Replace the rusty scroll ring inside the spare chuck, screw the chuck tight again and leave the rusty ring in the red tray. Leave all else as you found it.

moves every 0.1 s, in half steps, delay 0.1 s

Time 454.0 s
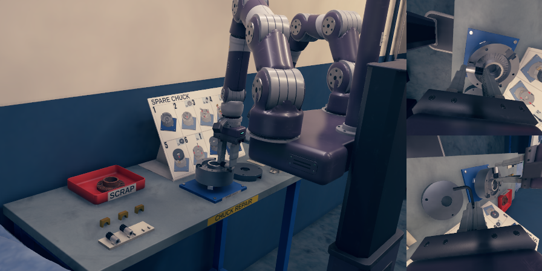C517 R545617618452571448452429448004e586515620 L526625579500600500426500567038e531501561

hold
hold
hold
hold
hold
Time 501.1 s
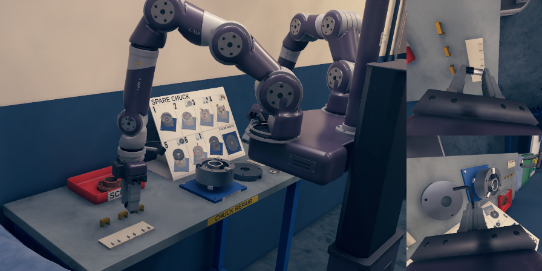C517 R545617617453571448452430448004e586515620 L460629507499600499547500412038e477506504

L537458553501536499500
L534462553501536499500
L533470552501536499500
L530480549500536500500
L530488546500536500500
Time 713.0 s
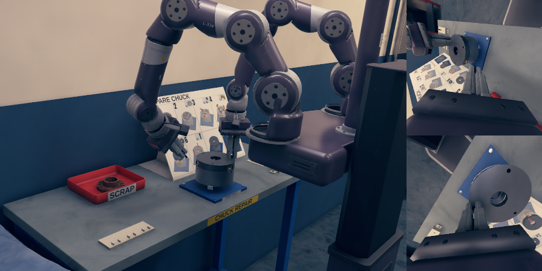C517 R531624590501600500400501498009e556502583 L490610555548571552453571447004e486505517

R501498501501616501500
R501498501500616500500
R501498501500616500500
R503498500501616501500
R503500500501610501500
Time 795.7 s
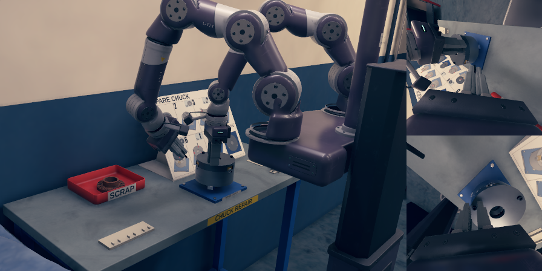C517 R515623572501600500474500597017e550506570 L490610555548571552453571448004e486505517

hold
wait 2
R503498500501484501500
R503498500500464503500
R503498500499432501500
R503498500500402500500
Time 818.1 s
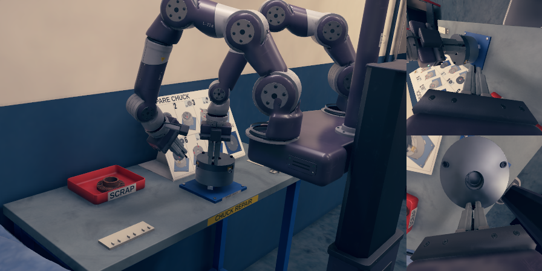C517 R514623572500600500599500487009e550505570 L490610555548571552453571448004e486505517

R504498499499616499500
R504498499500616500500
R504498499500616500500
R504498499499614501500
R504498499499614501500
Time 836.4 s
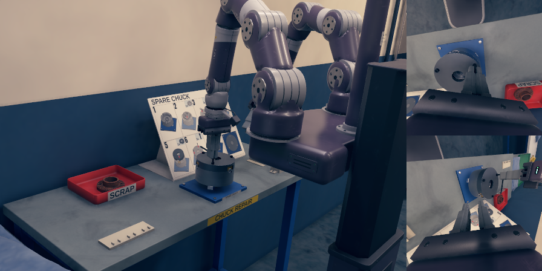C517 R545608618452571448452429449021e586506620 L514618574501600500412500452004e522495553

L500498500500514500500
L500500500500528500500
L501500501501534501500
L501500501501534501500
L501498501503534500500
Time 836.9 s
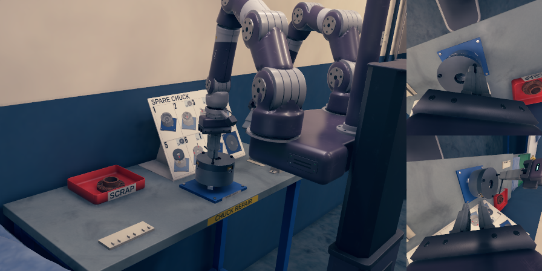C517 R545608618452571448452429448021e586506620 L514618574500600499405500469004e522495554

L501498501503530500500
L501498501501520501500
hold
hold
hold
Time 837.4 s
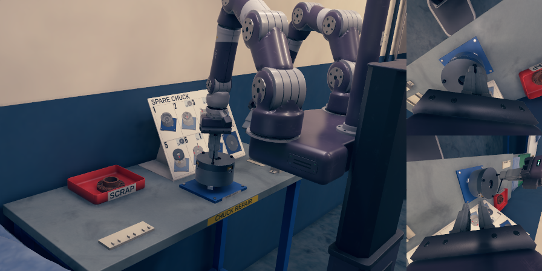C517 R545608618452571448452429448021e586506620 L514618574500600499401500487004e523495554

L500498500501514499500
L501498501501528499500
L503498500501534501500
L503498500501536501500
L503498500501536501500
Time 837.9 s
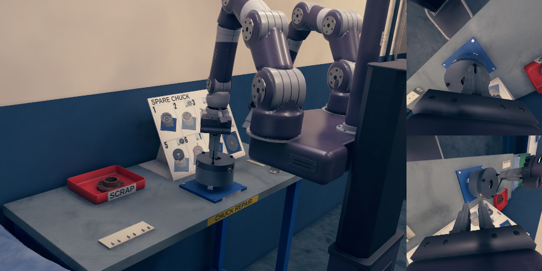C517 R545608618452571448452429448021e586506620 L514618574500600499400500505004e523495554

L501498501500532500500
L501498501500522500500
hold
hold
hold
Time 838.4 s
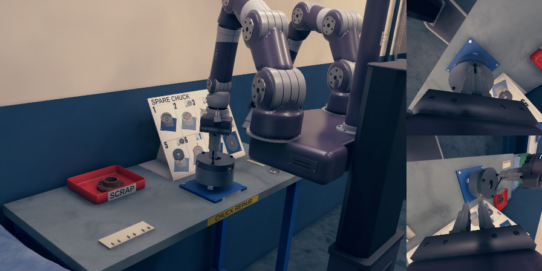C517 R545608618452571448452429448021e586506620 L515618574500600499403501522004e523495554

L500498500
L501498499
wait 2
L501500499500512500500
L501500499500520500500
L501500499500516500500
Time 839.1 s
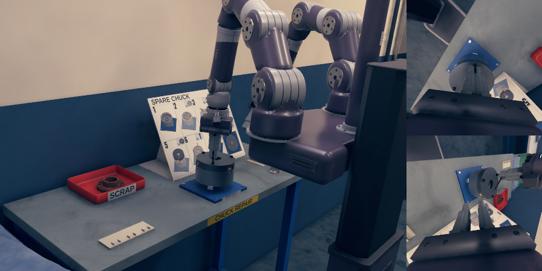C517 R545608618452571448452429448021e586506620 L515618574500600499404501527004e523495554

hold
hold
L501500499501514501500
L503500497501522501500
hold
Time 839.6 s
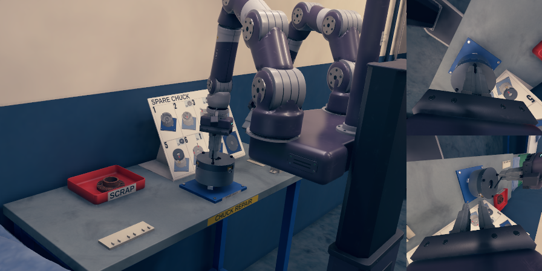C517 R545608618452571448452429448021e586506620 L515618574500600500406500535004e523495554

L501500499500508500500
hold
hold
L501500499499512501500
L503500497500520500500
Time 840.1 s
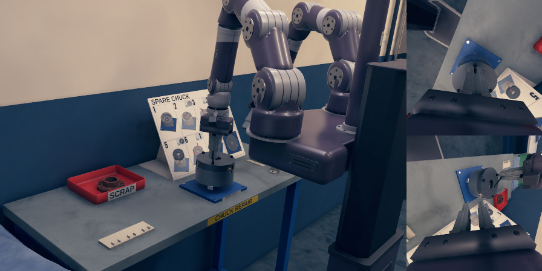C517 R545608618452571448452429448021e586506620 L515618574500600500408500539004e523495553

L503498497500518500500
hold
hold
L501498499499514501500
L501498499499522501500
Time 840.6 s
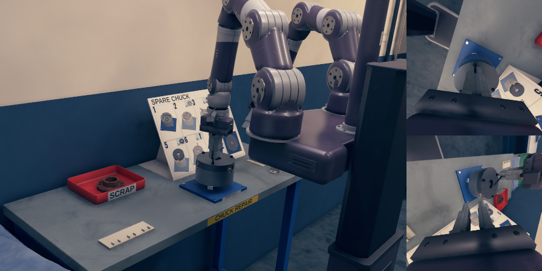C517 R545608618452571448452429448021e586506620 L515618574500600500412500547004e523494553

L501498499500518500500
hold
hold
hold
hold
hold
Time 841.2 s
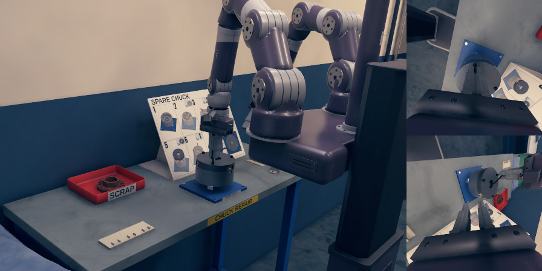C517 R545608618452571448452429448021e586506620 L515618574501600500416501554004e523495553

hold
L501498499500516500500
L501498499500524500500
L500498497501520501500
hold
hold
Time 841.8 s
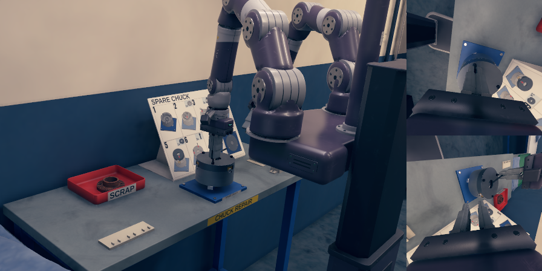C517 R545608618452571448452429448021e586506620 L515618574501600500421500562005e523494553

hold
L501498499499516501500
L501498499499526501500
L501498499500522500500
L501498499501512501500
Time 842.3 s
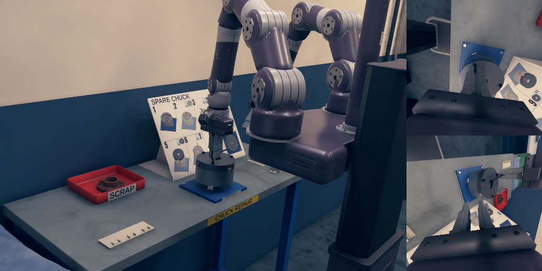C517 R545608618452571448452429448021e586506620 L515618574501600499427501569005e523495553

hold
hold
L503498497500516500500
L503498497500526500500
L503498497501522501500
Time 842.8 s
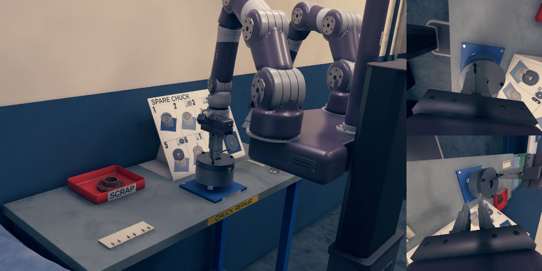C517 R545608618452571448452429448021e586506620 L516618574501600499432501573005e523494553

hold
hold
L503498497500518500500
L503500497500528500500
L503500497501522501500
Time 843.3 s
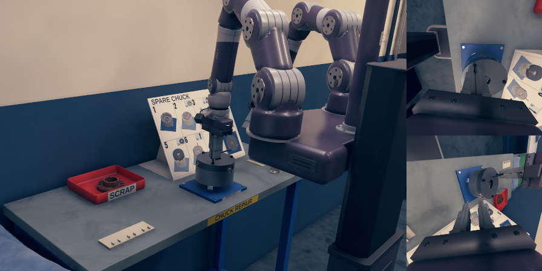C517 R545608618452571448452429448021e586506620 L516618574501600499440501580006e524494553

hold
hold
L503500497500496500500
L501500499500486500500
L501500499501488501500
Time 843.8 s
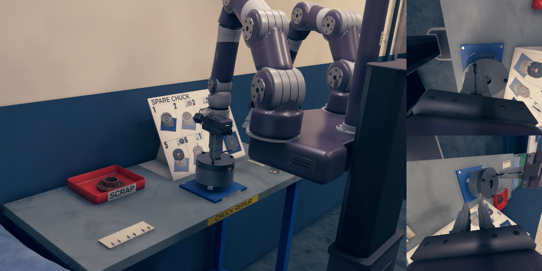C517 R545608618452571448452429448021e586506620 L516618573501600499441501581006e524494553

hold
hold
hold
L501498499500494500500
L501498501501484501500
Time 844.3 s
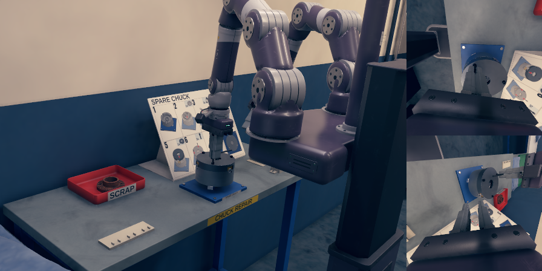C517 R545608618452571448452429448021e586506620 L516618573500600499437501577005e524494553

hold
L501498501501494499500
hold
hold
hold
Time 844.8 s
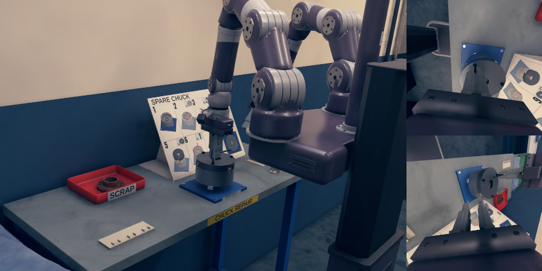C517 R545608618452571448452429448021e586506620 L516618574500600499431501573004e524495553

L503498500503502500500
L501496499503504500500
L501494499
L501490499
L500486500500498500500
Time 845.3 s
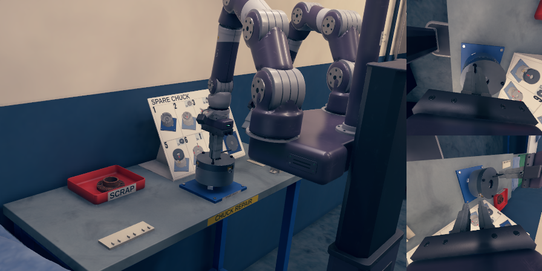C517 R545608618452571448452429449021e586506620 L516618573500600500433500574004e524494553

L500484503500488500500
L498482507501476501500
L495486510500456500500
L493492515500440500500
L490494518500430500500
